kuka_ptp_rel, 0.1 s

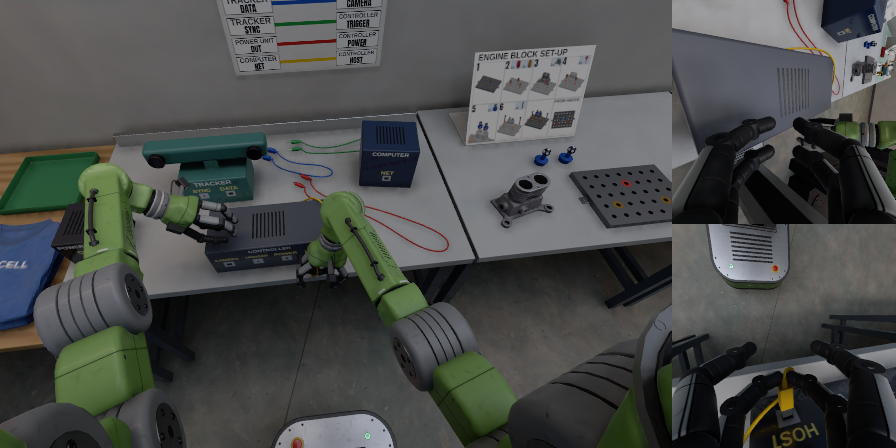R joints -17 -7 64 30 50 -107 -39, 478 1 896, -11 26 -96, 1 97 26, 59, tips 18 -38 146, 18 37 147, -18 8 143, -18 -8 142. L joints 21 15 67 1 83 -121 107, 571 205 1015, 3 -70 -72, -8 -72 69, 18, tips 18 17 146, 18 -17 147, -18 -18 147, -18 18 147. Torso joints 832. Base. Head -6 55. Camera 106 -6 1668, 57 -6 -82, -11 -99 0

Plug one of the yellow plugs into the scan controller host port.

R: PTP_REL {A1 0.09, A2 0.47, A3 -0.27, A4 -0.22, A5 0.00, A6 0.01, A7 -0.10}
R: GRIP(59.2)
L: GRIP(18.6)
